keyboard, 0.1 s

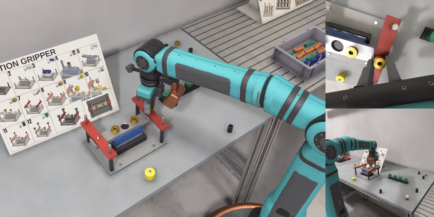R -5 911 894, 0 100 0, 40 0 92, 27. Base. Camera 1031, 3 72 70, 100 -4 0

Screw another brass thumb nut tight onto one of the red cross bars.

> z15
